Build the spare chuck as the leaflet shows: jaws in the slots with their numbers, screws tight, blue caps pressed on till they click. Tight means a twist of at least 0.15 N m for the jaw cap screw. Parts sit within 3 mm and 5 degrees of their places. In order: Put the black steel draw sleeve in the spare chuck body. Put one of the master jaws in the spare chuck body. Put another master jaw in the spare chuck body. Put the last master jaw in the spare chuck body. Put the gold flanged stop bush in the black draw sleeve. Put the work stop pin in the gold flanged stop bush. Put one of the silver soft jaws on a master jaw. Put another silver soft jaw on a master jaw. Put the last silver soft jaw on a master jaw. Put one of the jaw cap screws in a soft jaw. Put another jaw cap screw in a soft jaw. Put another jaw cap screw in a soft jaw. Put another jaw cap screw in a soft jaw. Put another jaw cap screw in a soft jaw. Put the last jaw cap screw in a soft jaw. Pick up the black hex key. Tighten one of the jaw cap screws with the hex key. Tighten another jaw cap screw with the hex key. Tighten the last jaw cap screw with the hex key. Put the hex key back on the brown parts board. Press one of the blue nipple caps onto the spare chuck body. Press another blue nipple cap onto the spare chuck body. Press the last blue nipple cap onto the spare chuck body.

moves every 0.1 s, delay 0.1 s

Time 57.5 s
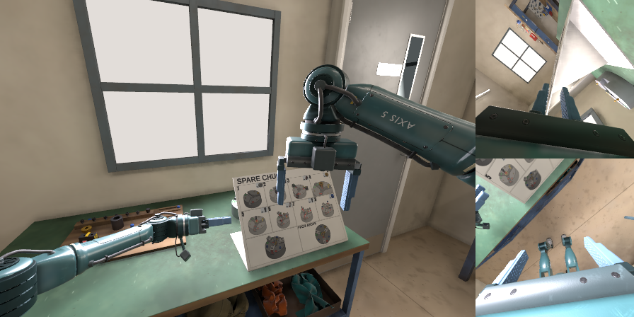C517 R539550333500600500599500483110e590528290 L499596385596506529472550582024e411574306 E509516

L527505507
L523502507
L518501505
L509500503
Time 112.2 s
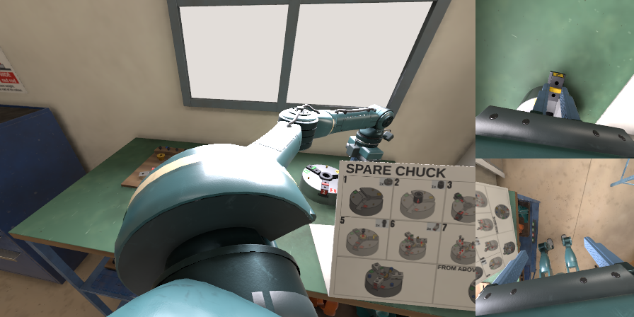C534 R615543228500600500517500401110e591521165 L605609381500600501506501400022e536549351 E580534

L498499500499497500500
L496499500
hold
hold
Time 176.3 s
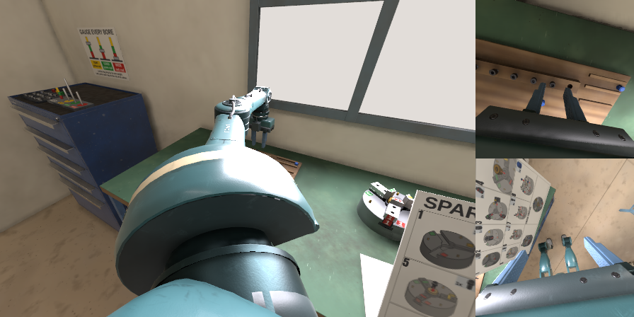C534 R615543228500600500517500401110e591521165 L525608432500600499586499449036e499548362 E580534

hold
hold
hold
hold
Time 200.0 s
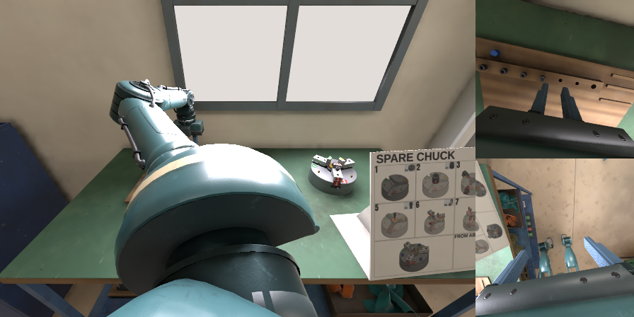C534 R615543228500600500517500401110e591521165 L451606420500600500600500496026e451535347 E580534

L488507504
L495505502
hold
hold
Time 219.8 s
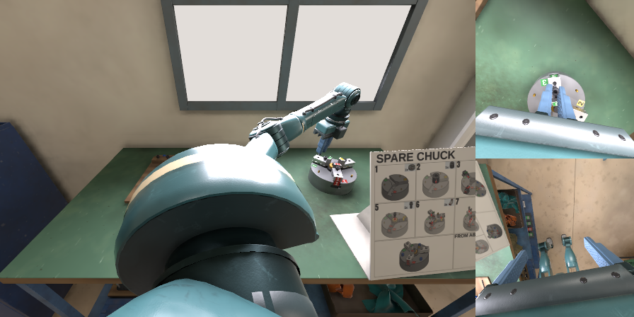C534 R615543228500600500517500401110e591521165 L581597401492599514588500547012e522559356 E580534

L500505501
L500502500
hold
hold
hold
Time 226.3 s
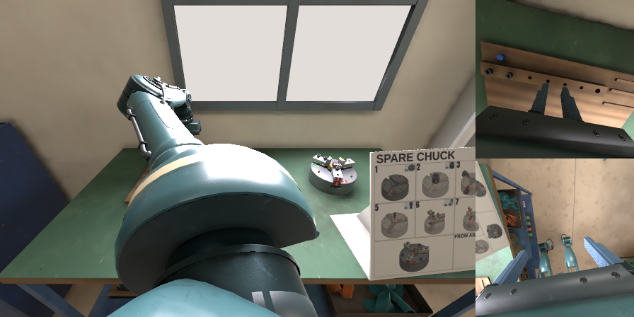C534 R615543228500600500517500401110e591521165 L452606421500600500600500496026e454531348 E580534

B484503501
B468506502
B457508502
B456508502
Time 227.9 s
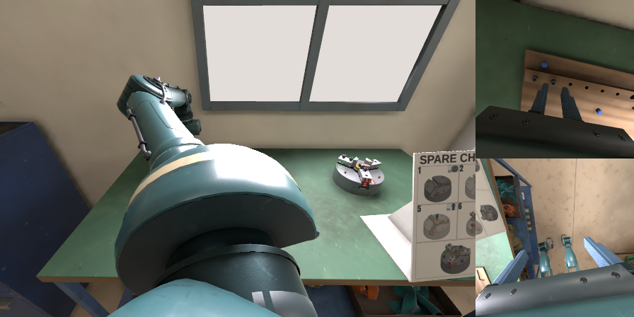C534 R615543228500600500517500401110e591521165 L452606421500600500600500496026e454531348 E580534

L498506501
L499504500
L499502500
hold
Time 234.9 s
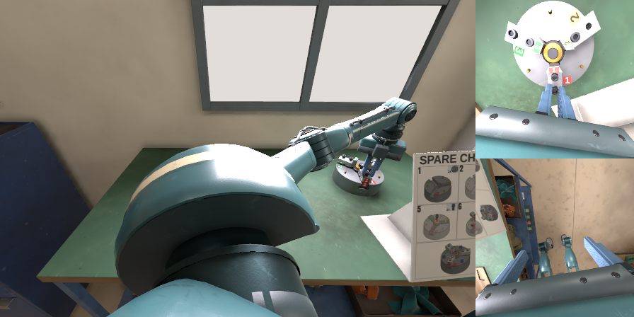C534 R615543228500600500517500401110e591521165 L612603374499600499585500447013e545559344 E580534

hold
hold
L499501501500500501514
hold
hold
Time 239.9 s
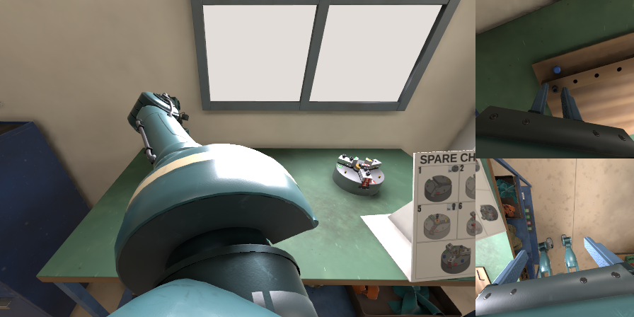C534 R615543228500600500517500401110e591521165 L441614422500600500585500447027e456541350 E580534

hold
hold
L500500500500500500481
hold
hold
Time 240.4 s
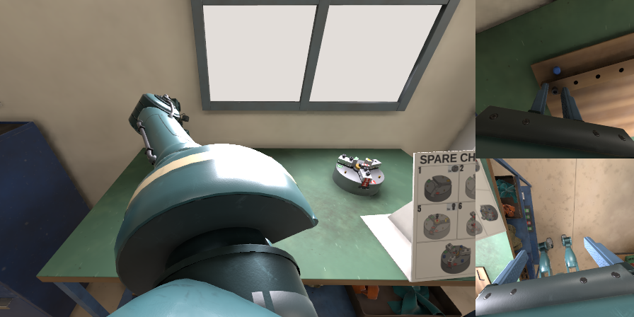C534 R615543228500600500517500401110e591521165 L441614422500600500585500447020e456541350 E580534

hold
hold
hold
L500495500e501494500
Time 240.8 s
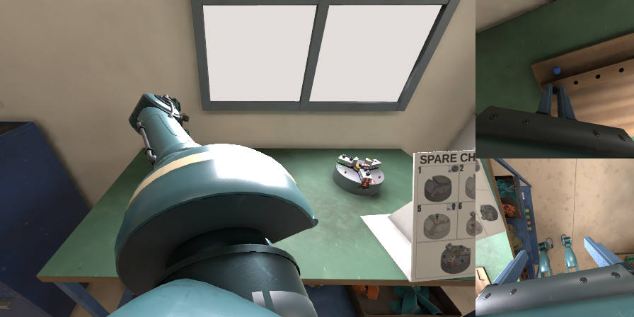C534 R615543228500600500517500401110e591521165 L441614422500600500585500447012e456541350 E580534

L500488500e500490499
L502475499e497482496
L505460499e497473494
L518458498500501500500
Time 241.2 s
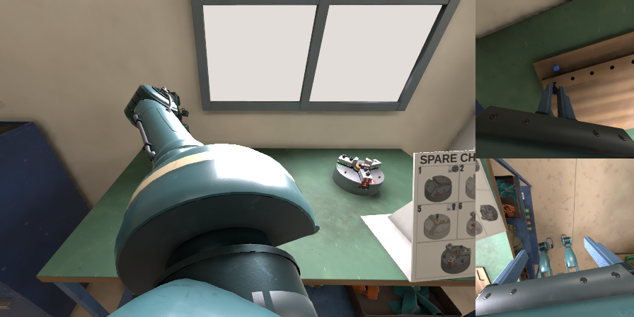C534 R615543228500600500517500401110e591521165 L442603422500600500585500447012e455533349 E580534

L539471495500502499500
L554484492500502499500
L559491491500502500500
L560494491500502500500
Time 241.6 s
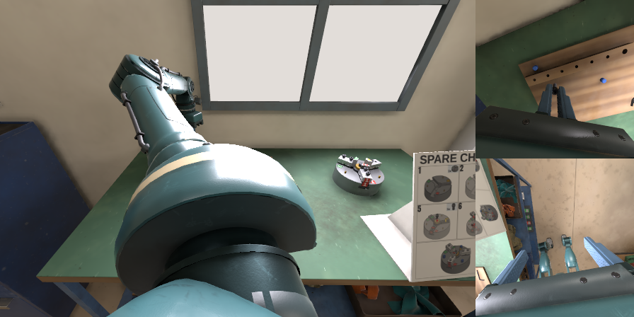C534 R615543228500600500517500401110e591521165 L462594419499600500583501445012e456520346 E580534

L560496491500503499500
L559496492500503499500e515489505
L560495491
L560495491499502500500
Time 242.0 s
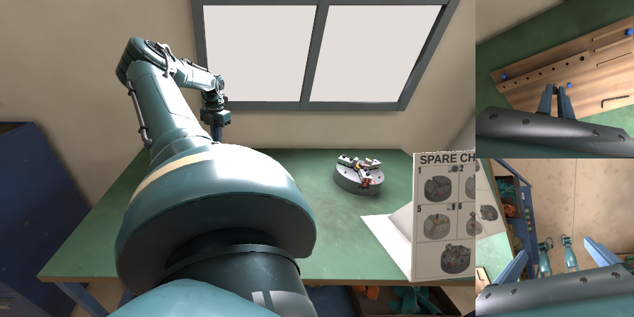C534 R615543228500600500517500401110e591521165 L489593414499600500582500442012e462515347 E580534

L560496491500503500500
L559496491500502500500
L559495491500502499500
L560495491500503499500
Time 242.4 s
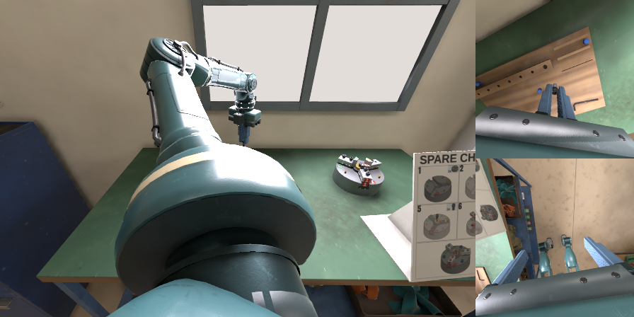C534 R615543228500600500517500401110e591521165 L518590410499600500579500439012e470517352 E580534

L560496491500503500500
L556496492500502500500
L551496493500502500500
L546496494500502499500e524553514
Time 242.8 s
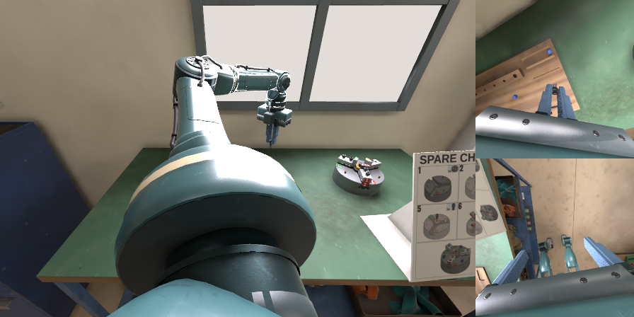C534 R615543228500600500517500401110e591521165 L539589406498600499577501436012e482528359 E580534

L541497495500502499500e531574512
L539497496e545569505
L536497495
L531496495
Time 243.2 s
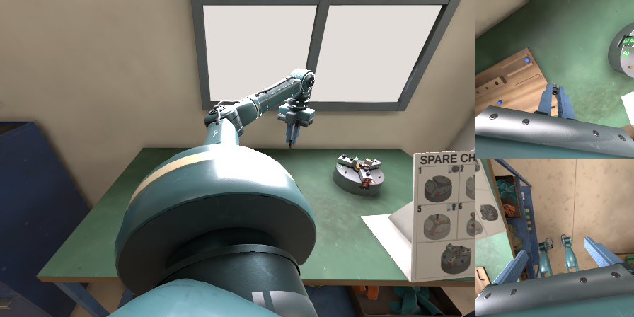C534 R615543228500600500517500401110e591521165 L556588404499600499576500435012e499554361 E580534

L521497497501501500500
L510498499
L503499500
hold
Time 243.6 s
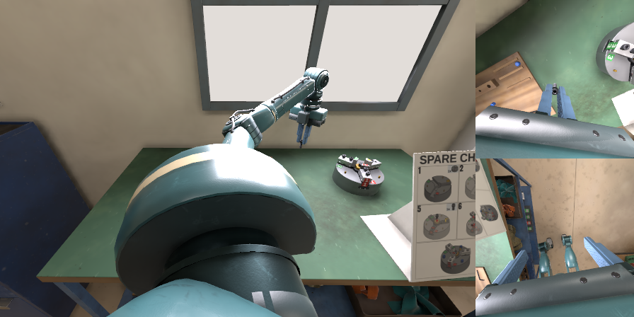C534 R615543228500600500517500401110e591521165 L562587403499600499576501435012e505556361 E580534

hold
B502500500
L500500500 B511498497
B526495492
B539493488
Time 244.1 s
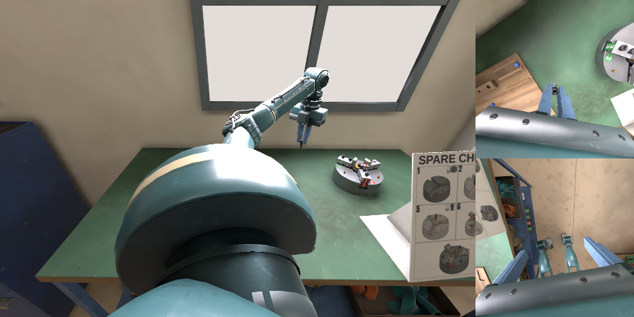C534 R615543228500600500517500401110e593521165 L562587403500600499576500435012e509556360 E580534

B546492486
B545492486
B537494489
B522496494
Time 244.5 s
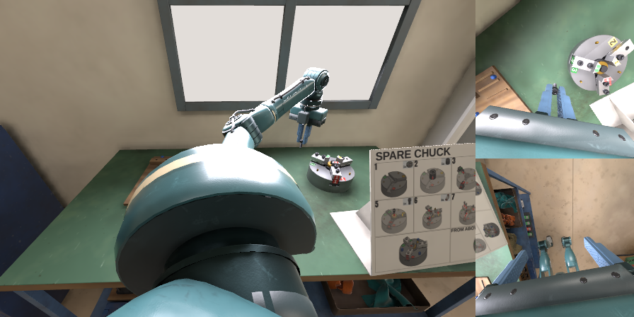C534 R615543228500600500517500401110e592521165 L562588403499600499576501434012e507556361 E580534

B510498497
B513499496
B528497492
B543495488
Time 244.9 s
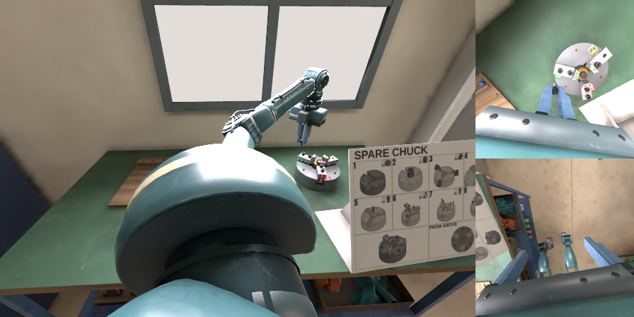C534 R615542228500600500517500401110e594521165 L562587403500600500576500435012e509556361 E580534

B549494486
B545495487
B533496490
B517498495
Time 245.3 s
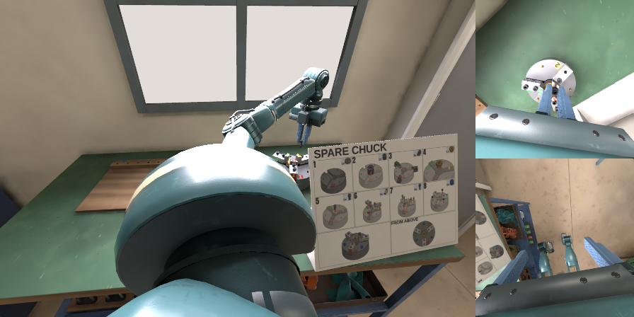C534 R615543228500600500517500401110e590521165 L562588403498600499576501434012e505556361 E580534

hold
hold
hold
hold
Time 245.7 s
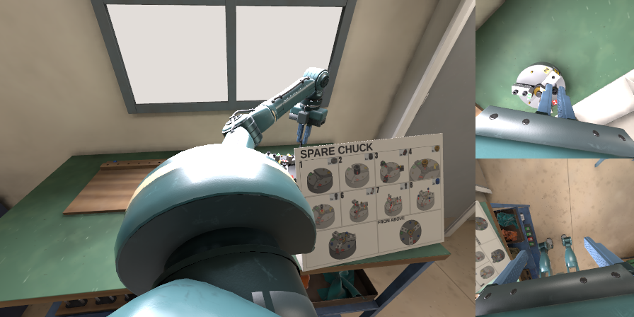C534 R615543228500600500517500401110e591521165 L562587403499600499576500435012e505556361 E580534

hold
hold
L500503500
L500507500
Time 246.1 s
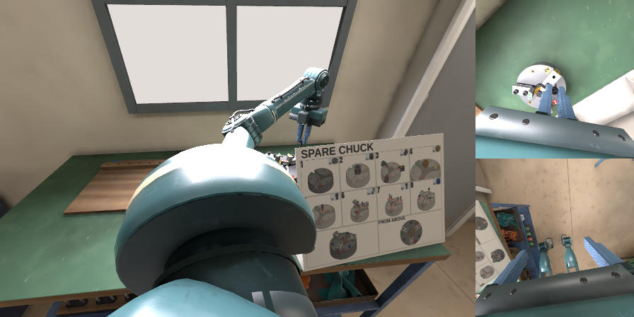C534 R615543228500600500517500401110e591521165 L562588403499600500576500434012e505556361 E580534

L500512501
L500516501
L500514500
L500509500
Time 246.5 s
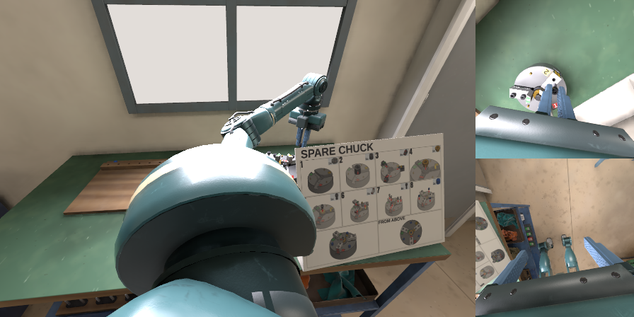C534 R615543228500600500517500401110e591521165 L562593403499600499576501434012e504558361 E580534

L500504500
hold
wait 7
L499500500
hold
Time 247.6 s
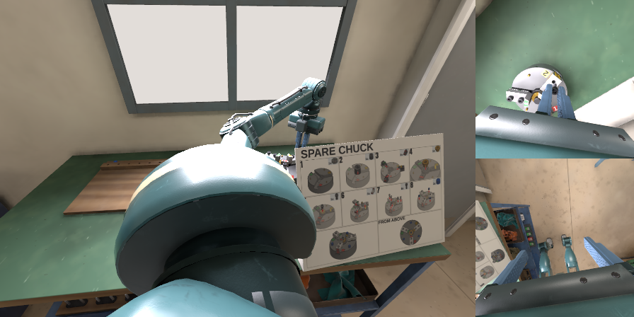C534 R615543228500600500517500401110e591521165 L562595403499600499576500435012e503558361 E580534

hold
hold
L499502501
L498504501500500501500
L498506501
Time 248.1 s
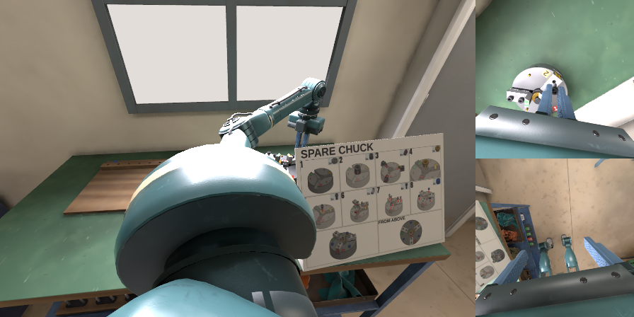C534 R615543228500600500517500401110e591521165 L561595403499600499576501435012e503558361 E580534

L499507500
L500508500
L500509500
L500510499
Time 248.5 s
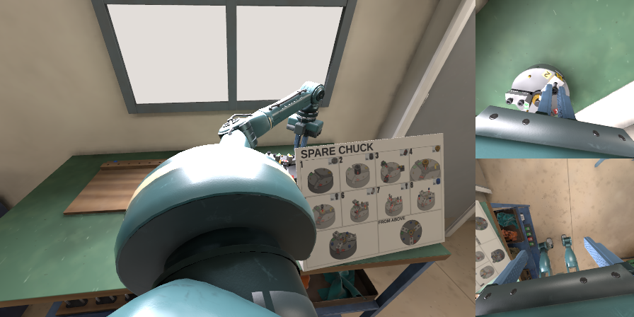C534 R615543228500600500517500401110e591521165 L561599404498600500576501435012e502559360 E580534

L500509499
L500507500
L500505501
L500503500
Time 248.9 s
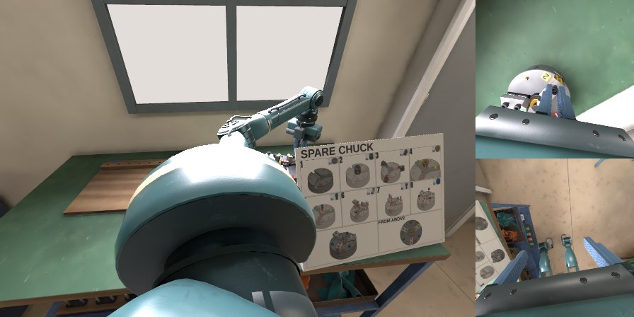C534 R615543228500600500517500401110e591521165 L561602403498600499576501434012e502560360 E580534

hold
hold
L499500501501500500515
L499500501501500500508
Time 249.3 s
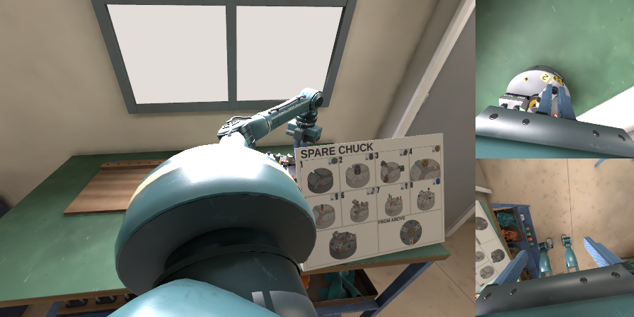C534 R615543228500600500517500401110e591521165 L561603403498600499576501435012e501560360 E580534

hold
hold
L501496499
L500489499
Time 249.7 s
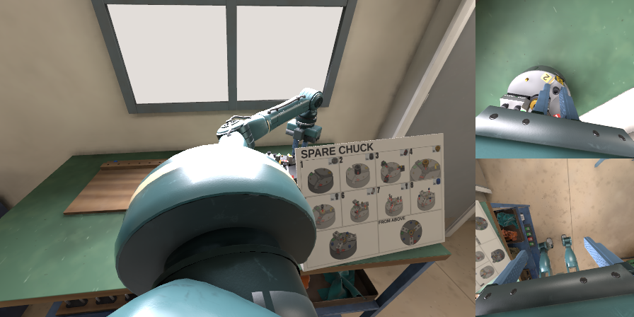C534 R615543228500600500517500401110e591521165 L561603404498600500576501435020e501560360 E580534

L491482497498499501500
L477476493496496503500
L464482490495495504500e466468504
L458495487494495505500e457441502
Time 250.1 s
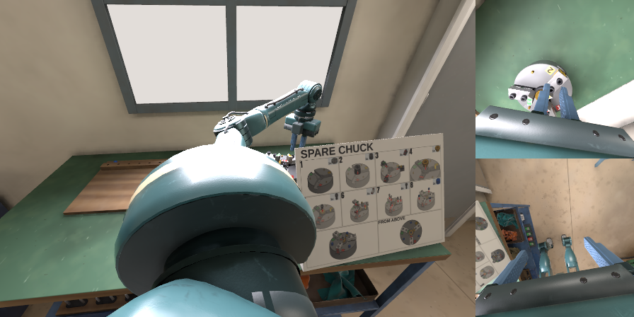C534 R615543228500600500517500401110e591521165 L554594402496600496578501437020e493552362 E580534

L455505485492494505500e463428495
L449508483491492505500
L442509483490490505500
L439510483489490506500
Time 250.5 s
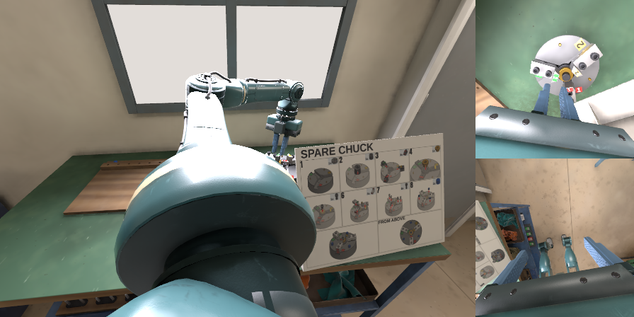C534 R615543228500600500517500401110e591521165 L533596395488598485584501445020e479525358 E580534

L440509483489491505500
L441509483490491505500
L442509482490491505500
L442509482489491504500
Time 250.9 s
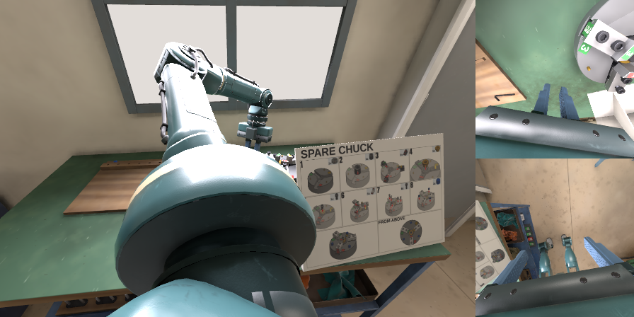C534 R615543228500600500517500401110e591521165 L504601387484593466591501459020e471516352 E580534

L442509482489491504500
L443509483490492504500
L444509483489492504500
L444508483489492503500
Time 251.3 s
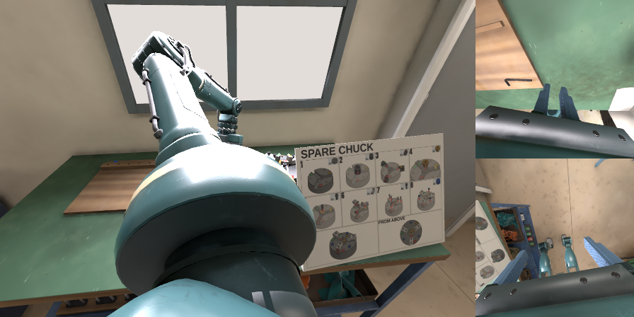C534 R615543228500600500517500401110e591521165 L482604380485586452595500470020e465514349 E580534

L444508483489492503500
L444508483489491503500
L446508484490492502500
L454509486492494501500
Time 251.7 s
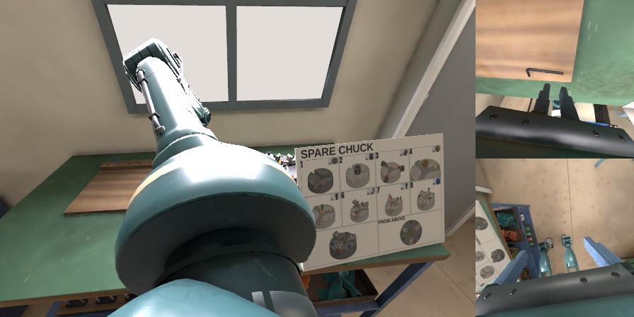C534 R615543228500600500517500401110e591521165 L454608372490575435599500484020e461519349 E580534

L465509489493495501500e492519502
L481509494496497501500e492516500
L493508498e494510500
L498505499500500501500e496506500
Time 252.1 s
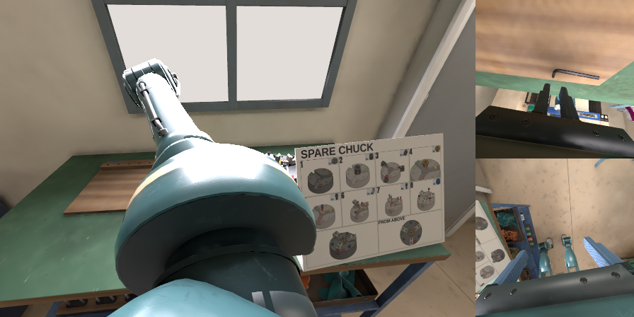C534 R615543228500600500517500401110e591521165 L444611369493571430599499489020e458525349 E580534

Le495504499
hold
hold
hold
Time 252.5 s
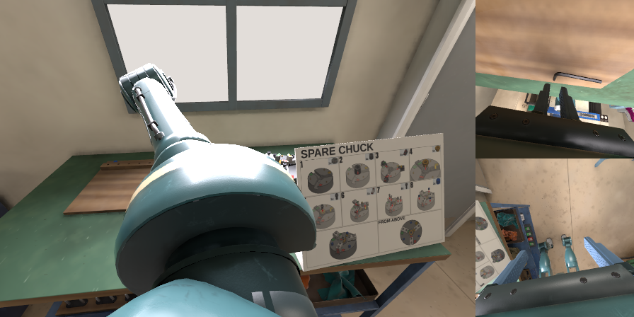C534 R615543228500600500517500401110e591521165 L444612369492571430599500489020e457526349 E580534

hold
hold
L499505497500499500500
L498510494500498500500
L498512494500497500500
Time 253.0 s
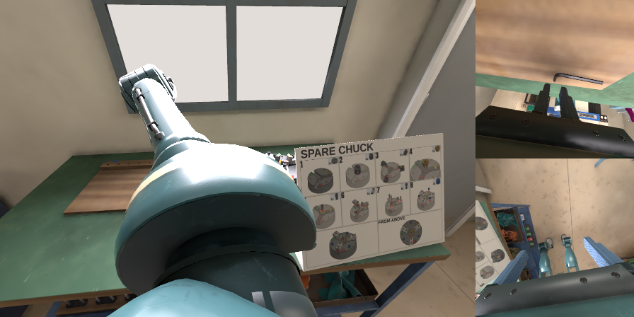C534 R615543228500600500517500401110e591521165 L444614368493571430600500491020e457527349 E580534

L498511495e496508500
L499510498e495508499
L500509500e496509500
L500506500e498505500
